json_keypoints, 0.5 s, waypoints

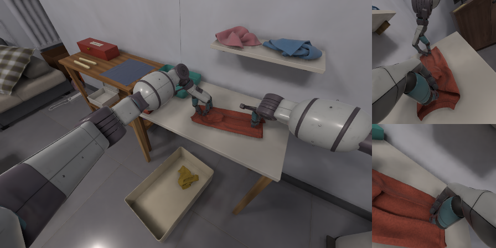R 839 -222 767, 3 -1 -100, 96 -28 3, 3, tips 21 46 153, 30 69 155, 6 70 154. L 867 60 766, 0 -10 -99, 2 99 -10, 3, tips 21 -46 153, 30 -70 155, 6 -70 154. Base. Head 12 48. Camera 216 16 1381, 66 14 -74, 21 -98 0
{"right": {"points": [835.1, -220.4, 887.4, 827.7, -219.0, 767.1, 849.5, -225.4, 767.8], "thumb": [21.0, 46.3, 153.0], "index": [29.9, 69.2, 154.7], "middle": [5.9, 69.7, 154.2]}, "left": {"points": [867.1, 72.7, 884.9, 867.2, 71.7, 764.4, 866.6, 49.0, 766.7], "thumb": [21.4, -46.4, 153.0], "index": [29.7, -69.6, 154.6], "middle": [5.8, -69.8, 154.5]}, "base": [0.0, 0.0, 0.000], "head": [0.209, 0.837]}

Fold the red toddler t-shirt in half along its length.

{"right": {"points": [835.8, -221.4, 883.9, 827.6, -219.0, 763.7, 849.4, -225.4, 764.2], "thumb": [21.0, 46.0, 153.1], "index": [29.9, 69.4, 154.7], "middle": [6.0, 69.4, 154.7]}, "left": {"points": [867.1, 72.5, 881.4, 867.2, 71.5, 760.9, 866.6, 49.0, 763.2], "thumb": [21.6, -46.3, 153.7], "middle": [5.8, -69.5, 154.1]}, "base": [-0.2, 0.2, 0.000], "head": [0.209, 0.838]}
